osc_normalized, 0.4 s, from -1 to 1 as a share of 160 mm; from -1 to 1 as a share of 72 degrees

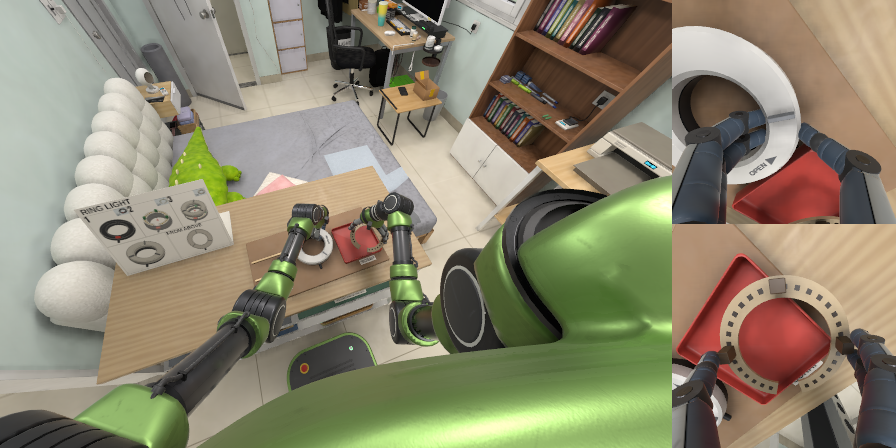R 487 -312 884, 0 0 -100, -66 -75 0, 126, tips 0 -77 145, 12 75 146, -12 74 146. L 583 -137 849, 0 0 -100, 67 -75 0, 28, tips 0 21 144, 12 -24 146, -12 -24 147. Base. Camera 99 -26 1704, 49 -18 -85, -35 -94 0

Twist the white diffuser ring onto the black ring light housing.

[-0.003, 0.002, 0.002, 0.000, 0.000, 0.000, -0.89, 0.000, 0.000, 0.000, 0.000, 0.000, 0.000, 0.000, 0.000, 0.000, -0.040, -0.030, -0.047, 0.004, 0.001, -0.091, 0.79, 0.000, 0.011, 0.011, 0.000, 0.000, 0.000, 0.000, 0.010, -0.006, 0.000, 0.000, 0.000]
